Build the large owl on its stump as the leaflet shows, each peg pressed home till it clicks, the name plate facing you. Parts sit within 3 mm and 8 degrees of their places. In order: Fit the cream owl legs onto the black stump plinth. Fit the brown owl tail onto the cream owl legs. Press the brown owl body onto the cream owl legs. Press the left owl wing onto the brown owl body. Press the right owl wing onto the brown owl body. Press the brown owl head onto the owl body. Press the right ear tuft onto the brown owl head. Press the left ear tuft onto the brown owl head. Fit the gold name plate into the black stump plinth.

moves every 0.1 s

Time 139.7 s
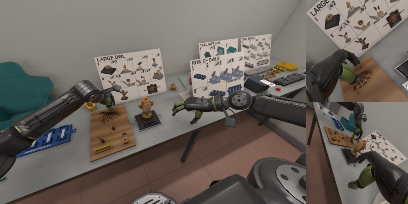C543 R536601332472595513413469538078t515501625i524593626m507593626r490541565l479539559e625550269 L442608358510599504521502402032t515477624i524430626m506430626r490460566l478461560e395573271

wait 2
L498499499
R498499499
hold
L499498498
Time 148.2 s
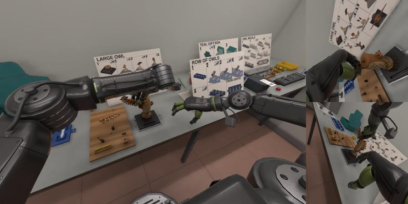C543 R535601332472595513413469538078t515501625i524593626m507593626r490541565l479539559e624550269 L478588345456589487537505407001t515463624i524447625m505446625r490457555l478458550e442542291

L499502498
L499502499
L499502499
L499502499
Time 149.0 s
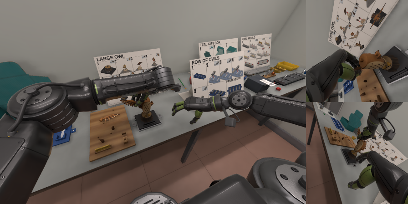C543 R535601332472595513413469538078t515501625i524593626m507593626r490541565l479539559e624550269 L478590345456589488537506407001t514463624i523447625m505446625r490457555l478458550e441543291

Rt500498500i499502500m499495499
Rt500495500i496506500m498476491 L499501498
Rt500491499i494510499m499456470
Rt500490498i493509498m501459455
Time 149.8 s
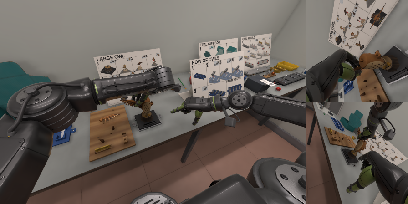C543 R535601332472595513413469538070t515488623i515603625m506543575r490541565l479539559e624550269 L478590345456589488537506407001t514463624i523447625m505446625r490457555l478458550e441543291

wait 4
L499499499
hold
hold
hold
L499499499
Lt501483494m500508496
hold
hold
Lt500488496i498507497m500505497
Lt500496499i500502499m500502499
Lt500501500i500499500m500499500
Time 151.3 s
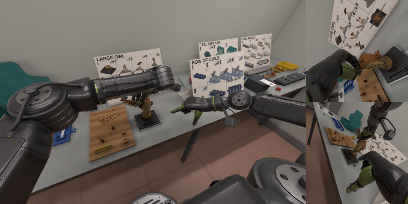C543 R535601332472595513413469538070t515488623i515602625m506543574r490541565l479539559e624550269 L478590345456589487537505407003t514464624i524446625m506446625r490457555l478458550e442543291

Lt500503500i500497500m500497500
Lt500505500i500493500m500494500
Lt500507500i501489500m500492500r500501502l500501501
Lt500504500i500492500r500502506l501502505
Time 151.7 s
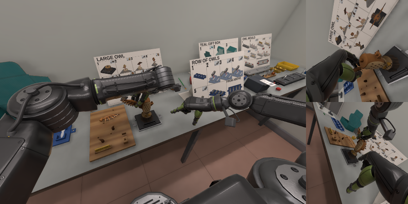C543 R535601332472595513413469538070t515488623i515602625m506543574r490541565l479539559e624550269 L478590345456589487537505407014t514469624i524440625m506440625r490457556l478458551e442543291

Li500497500r500502504l500502504
Lr500502507l501501506
Lm501500500
L500497499r500501505l501500504
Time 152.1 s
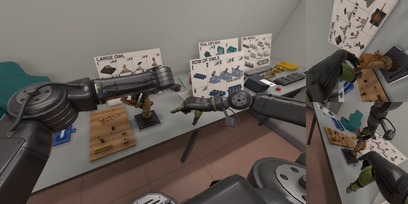C543 R535601332472595513413469538070t515488623i515602625m506543574r490541565l479539559e624550269 L478590345456589487537505407019t514470624i524437625m506437625r490460564l479461558e442543291

L502490499l500500502
L503480499i500499500m500499500
L500468498500500499500e502477495
L492460496501500497500t501501500i500498500m500498500e494468493
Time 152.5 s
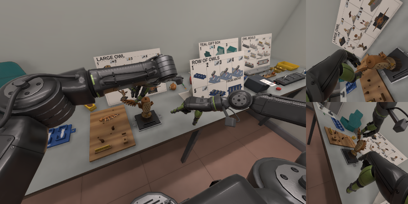C543 R535601332472595513413469538070t515488623i515602625m506543574r490541565l479539559e624550269 L479579345457589488537505407020t514470624i524436625m506436625r490460566l479461559e442538290

L479459492502500495500e476464488
L467463488502501493500t500503500i500497500m500497500e461467484
L459470485502501492500i500498500e453470479
L455476483502500492500t500503500i500497500m500497500e450479477
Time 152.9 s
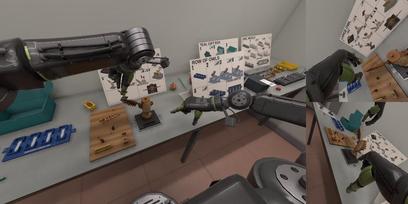C543 R535601332472595513413469538070t515488623i515602625m506543574r490541565l479539559e625550269 L464565340466594492537505407025t515473624i524433625m507433625r490460566l479461559e426523283

L454479483502500492500e449490476
L454482483502501492500t500503500i500497500m500497500e449498474
L453483483502500492500e451501471
L452483483502500492500t500503500i500497500m500497500e454504468
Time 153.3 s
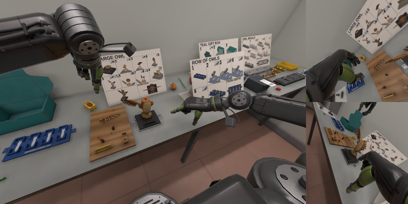C543 R536601332472595513413469538070t515488623i515602625m506543574r490541565l479539559e625550269 L444557333478598495537504407031t515476624i524430625m507430625r490460566l479461559e403521271

L452484484502500492500e458506466
L452484484502500492500t500503500i500497500m500497500
L452484483502500492500
L454485484502500492500t500503500i500498500m500498500
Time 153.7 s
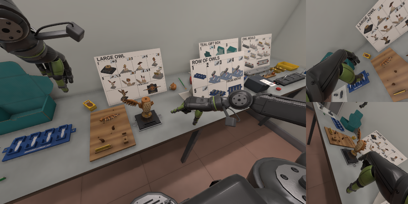C543 R536601332472595513413469538070t515488623i515602625m506543574r490541565l479539559e625550269 L424550326491600499537502407037t515479624i524427625m507427625r490460566l479461559e386525256

L461487486502500493500
L468489489501500495500t500502500i500499500m500499500
L475491492501500496500i500499500
L482493494501500497500i500499500m500499500e492502485
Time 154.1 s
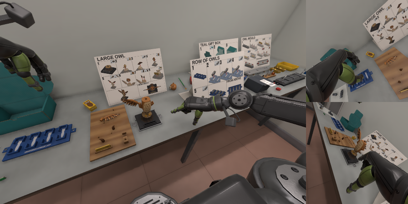C543 R536601332472595513413469538070t515488623i515602625m506543574r490541565l479539559e625550269 L411546323499600501537501407040t514481624i524426625m507426625r490460566l479461559e378529245

L487496495500500498500
L491497496500500499500
L495498498
hold
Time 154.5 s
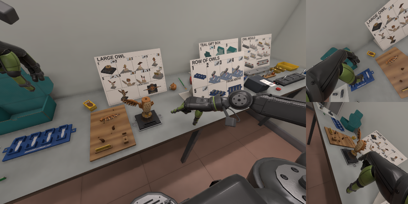C543 R536601332472595513413469538070t515488623i515602625m506543574r490541565l479539559e625550269 L408546321500600501537501407041t514481624i524425625m507425625r490460566l479461559e376529242

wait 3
L500500499
hold
hold
R500497499
R500488499
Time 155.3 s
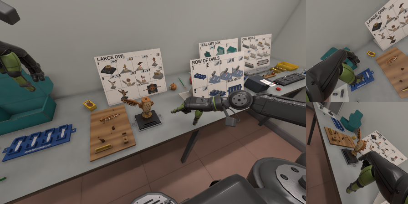C543 R536601332472595513413469538070t515488623i515602625m506543574r490541565l479539559e625550269 L408546321500600501537501407041t514481624i524425625m507425625r490460566l479461559e376529242

R499477499
R499464500
R499454500t500501500i500503499
R495449501500501500500
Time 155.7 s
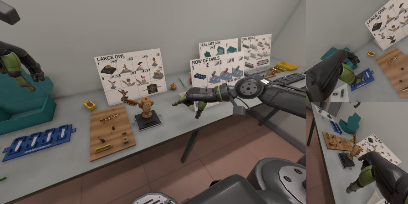C543 R536589332472595513413469538070t515488623i515602625m506543574r490541565l479539559e625550268 L408546321500600501537501407041t514481624i524425625m507425625r490460566l479461559e376529242

R489449502500503499500t500503501i500499500
R477454505500506498500i500499500
R466463507499509497500t500506501i500496501
R455476509499513495500t500507501i500499500
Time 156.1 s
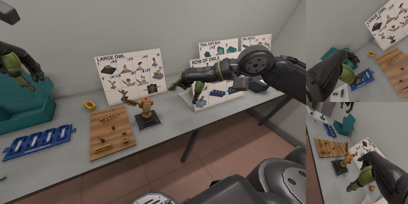C543 R529568334475596515415471544065t515491624i515599626m506543574r490541565l479539559e620552284 L408546322500600501537501407041t514481624i524425625m507425625r490460566l479461559e376529242

R448489511499515495500t500505500e456504572
R446500511499516495500t500504500i500502499e449498566
R446507510499516495500t500504500i500497499
R447510509499516495500t500505500i500496498
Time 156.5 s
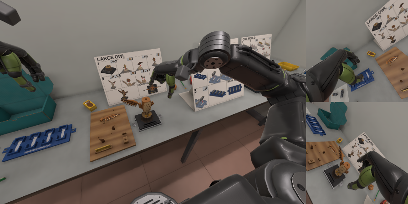C543 R504565340487598517427479565055t515499625i515594627m506543574r490541565l479539559e599552313 L408546321500600501537501407041t514481624i524425625m507425625r490460566l479461559e376529242

R447511508498515495500t500505500
R447512509498515495500t500504499i500495492
R448513510498515495500t500505495i499496492
R448513510497515495500t500505492i500496492
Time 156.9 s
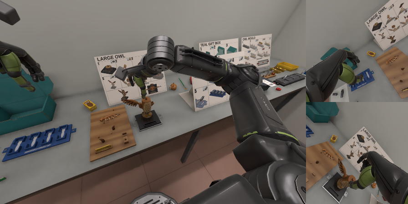C543 R481570345498599514443487581044t515505623i515585620m506543574r490541565l479539559e568550329 L408546321500600501537501407041t514481624i524425625m507425625r490460566l479461559e376529241

R448513510497515496500t500506490i500496492
R451517510497514496500t500505491i500495493e438497503 L501499499
R453523509497513496500t500505491i500496492e443500498
R458531509497512497500t501506493i501496495e449508495
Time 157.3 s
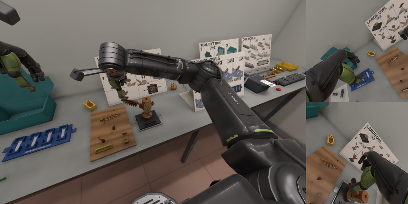C543 R459578350506599508462495592034t516512611i515580610m506543574r490541565l479539559e540548331 L408546321500600501537501407041t514481624i524425625m507425625r490460566l479461559e377529241

R464539508498510498500i501496497e457515493
R474546507498508498500t501505498i501495500e468520493
R484549504499505499500t500504499e478525494
R492545503500503500500i500498499m500500499e489524496
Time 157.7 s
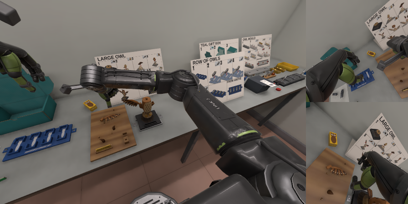C543 R447597352510599504473499596025t516519607i517574608m506543574r490541565l479539559e525557328 L409546321500600501537501407041t515481624i524425625m507425625r490460566l479461559e377529241

R498541501i500499500m500501500e497519498
R501532500i500497499m500500499e501516499
R501521499t500503499i500495499m500500497r500500497l500500498
R501515499t501500500i500501500m500500501r500500501l500499500
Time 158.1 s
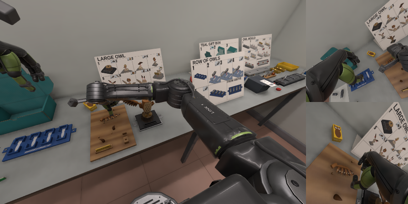C543 R446611353510599504475499597021t516521606i517571607m506544573r490541565l479539559e524563327 L409546321500600501537501407041t514481624i524425625m507425625r490460566l479461559e377529241

R501510499t500499500l500500501
R502505500m500500502
hold
hold
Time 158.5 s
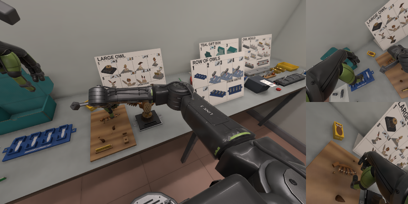C543 R446614353510599504474499597024t516520606i517574607m506544574r490541566l479539560e524565327 L409546321500600501537501407041t514481624i524425625m507425625r490460566l479461559e377529241

hold
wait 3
R503498500
hold
hold
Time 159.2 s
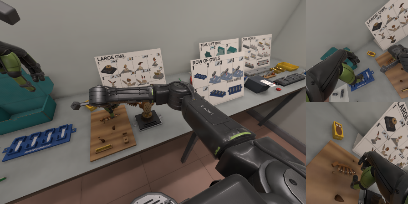C543 R446614353510599504474499597024t516520606i517574607m506544574r490541566l479539560e525565327 L409546321500600501537501407041t514481624i524425625m507425625r490460566l479461559e377529241

hold
R502508499499500500500
R502516499
R502518500
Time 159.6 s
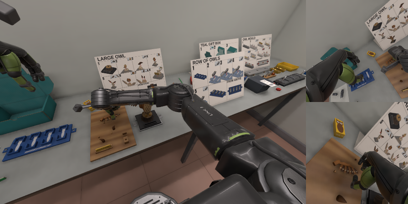C543 R446618353511599503474500597024t516520606i517574607m506544574r490541566l479539560e525567327 L409546321500600501537501407041t514481624i524425625m507425625r490460566l479461559e377529241

R502516500
R502512499
R501509499
hold
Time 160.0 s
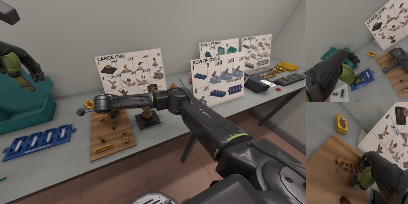C543 R447624353511599503474500597024t516520606i517574607m506544574r490541566l479539560e525570326 L409546321500600501537501407041t514481624i524425625m507425625r490460566l479461559e377529241

R501500500
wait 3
R501499499
R501500499
R501501499
hold
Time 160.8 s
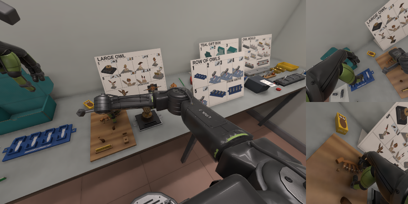C543 R447624353511599503474500597024t516520606i517574607m506544574r490541566l479539560e525571326 L409546321500600501537501407041t515481624i524425625m507425625r490460566l479461559e377529241

R502500500
R502501500t501505500i501495500
hold
R501500499
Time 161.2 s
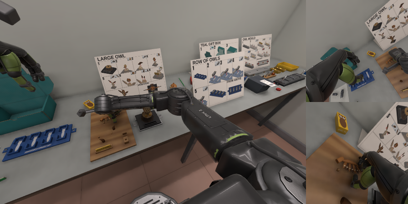C543 R447625353510599503474500597020t517522606i517571607m506544574r490541566l479539560e525571326 L409546321500600501537501407041t514481624i524425625m507425625r490460566l479461559e377529241

Rt500502500i500496501
Rt500499500i500500501
Ri500498500m500500499r500500499l500500499
Rt500502499i500497499m500500497r500500497l500500497
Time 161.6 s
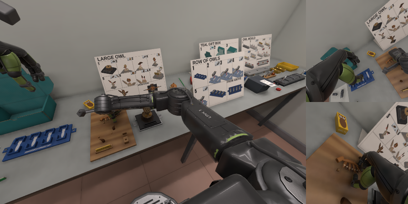C543 R447625353510599503474500597018t517523606i517569607m506544574r490541566l479539560e525571326 L409546321500600501537501407041t515481624i524425625m507425625r490460566l479461559e377529241

Rt500505498i501494498l501500497
R501500499t500505499m500500497r500500497
R501500499t501505499i501495499m500500497r500500497l501501497
Rm500500497
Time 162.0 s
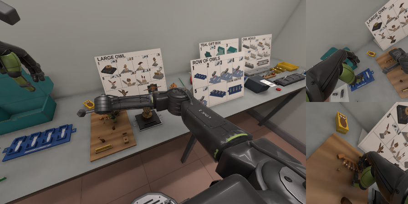C543 R447625353511599503474500597013t517526606i518565606m506544570r490541562l479540556e525571326 L409546321500600501537501407041t515481624i524425625m507425625r490460566l479461559e377529241

R501500500t500505499i500496500m500500497r500500497l500500498
Rm500500497r499500497l500500498
Rt501504499m500500497l500500498
Ri501495499m500500497r500501497l500501498
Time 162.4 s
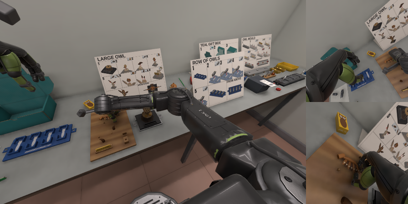C543 R446625353510599503474500597012t517527606i518565607m506544566r490540559l479540553e525571326 L408546321500600501537501407041t514481624i524425625m507425625r490460566l479461559e377529242

hold
Rm500501498r500501498l500501498
R501500500
hold
Rm500500499r500502499
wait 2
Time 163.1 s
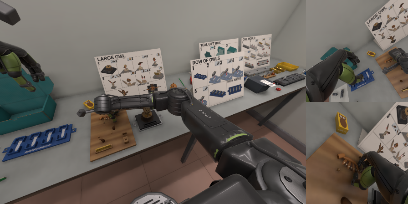C543 R447625353510599503474500597013t517527607i518565607m506545563r490542556l478541551e525571326 L408546321500600501537501407041t515481624i524425625m507425625r490460566l479461559e377529242

R501490500 L505495502499499500500
R501479499501500501500 L510490506498498501500t501499500
R501470496506498501500t500506498i500495499 L515486508497498502500t501495500i500502500m500502500r500500499
R500466493512496501500 L518484509495497502500t500498500i500503500m500503500r500499500
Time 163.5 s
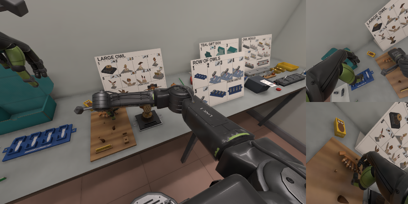C543 R447617352510599507473496596011t518528607i518563607m506545563r490543556l478541551e526568327 L412543323499600498539498408039t515480624i524425625m507425625r490460566l479461559e381526246

R498467492515495501500 L521482511494496502500t500495500
R498470491516495502500e500484502 L522481513494496502500t500499500i500502500m500502500r500500501
R498470491517495502500i501494498e500482502 L521483513495496502500t500496500i500502500r499500500
R498471491516495503500 L519487510495496502500t500501500i499500500m499500500e526481516
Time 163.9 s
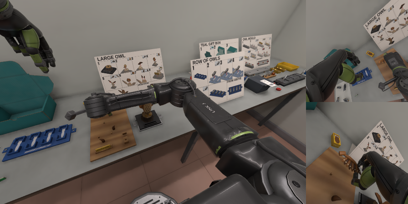C543 R445603350506595532466472590011t518528607i518563608m506545563r490543556l478541551e525560328 L420535329497599489545491411032t515476624i524429625m507428625r490460566l479461559e392517257

R498471490516495503500 L516492508496497502500t500497500i500502500m500502500r500500499e522482510
R498471491517495504500 L513496506497498502500t500501500i500501500r501500500e517487508
R497472491517496504500 L508503502498498501500m500501500e509494504
R498471491516496504500 L503506500e501498499
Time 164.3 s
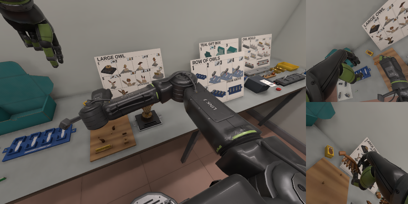C543 R443590347498583555462448577011t518528607i518563608m506545563r490543556l478541551e524555328 L425534331495598483548488413031t515476624i524430625m506430625r491460566l479461559e399512260

R498472490516496505500 L500507498
R498472491516496506500 L500504498r499500500
R498472491516496507500 L501502499
R498471492516496507500
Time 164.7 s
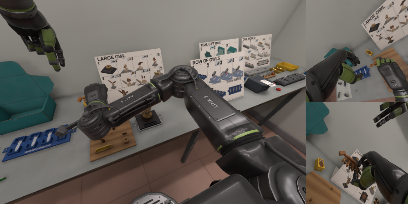C543 R441577344487567573463428559011t518528607i518563608m506545563r490543556l478541551e524550328 L425536331496599483548488413031t515476624i524430625m506430625r490460566l479461559e398512260

R498472492515497507500
R498471492515497508500e497488498
R498471492515497509500e496486497
R498472493515497510500
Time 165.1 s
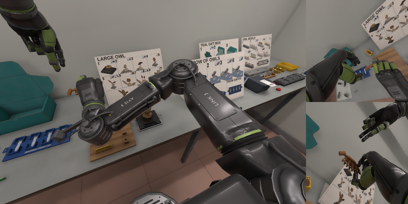C543 R439564341477546586470413539011t518528607i518563608m506545563r490543556l478541551e522545327 L425537331496599483548488413031t515476624i524430625m506430625r490460566l479461559e398512260

R498476493512497509500
R499480494510498507500
R500484496508498505500
R500488497505499504500e501502501
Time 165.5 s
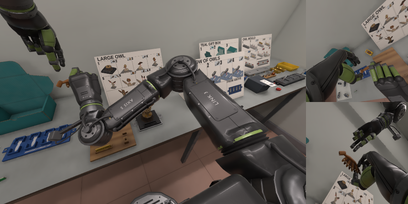C543 R438554339469529591479405523011t518528607i518563608m506545563r490543556l478541551e521542326 L425536331496599483548488413031t515476624i524430625m506430625r490460566l479461559e398512260

R500491498504499504500e500507501
R500494498e500507501
R501496499501500501500e501505501
hold
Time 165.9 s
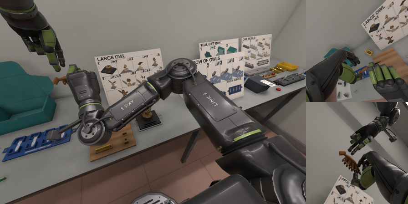C543 R438551338468524592482403519011t518528607i518563608m506545563r490543556l478541551e522545326 L425537331496599483548488413031t515476624i524430625m506430625r490460566l479461559e398512260

hold
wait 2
L502499499
L503499499
hold
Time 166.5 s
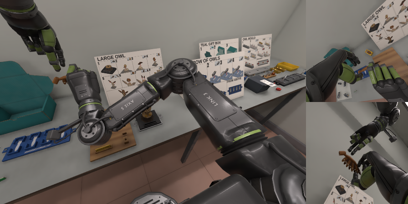C543 R438551338468524592482403519011t518528607i518563608m506545563r490543556l478541551e522545326 L426536331496599483548488413031t515476624i524430625m506430625r490460566l479461559e398512260

hold
hold
L503499499501501503500
L504500499501502507500
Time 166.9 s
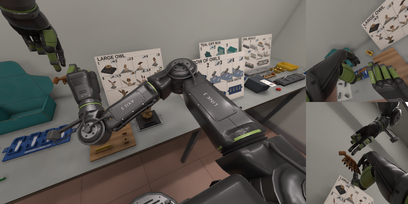C543 R438551338468524592482403519011t518528607i518563608m506545563r490543556l478541551e522545326 L426536331492598484548490413031t515476624i524430625m506430625r490460566l479461559e399512260

L506502498502503511500
L506503498503504513500
L505507498503504513500
L502512497502503511500
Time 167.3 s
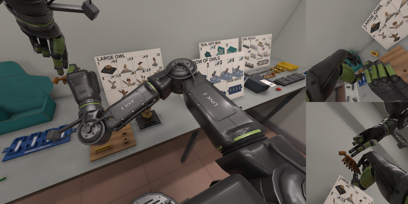C543 R438551338468524592482403519011t518528607i518563608m506545563r490543556l478541551e522545326 L427539331473596489544502410031t515476624i524430625m506430625r490460566l479461559e400511260

L499515497501502507500
L496517497
L496514497
L497509498e496502498
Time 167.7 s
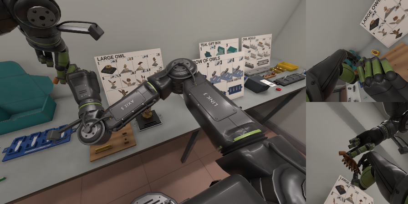C543 R438551338468524592482403519011t518528607i518563608m506545563r490543556l478541551e522545326 L425546330469595490543504410031t515476624i524430625m506430625r490460566l479461559e397513260

L499503499
hold
L502499499
Rt500506496i501495498 Lt500496500i500505500m500504500
hold
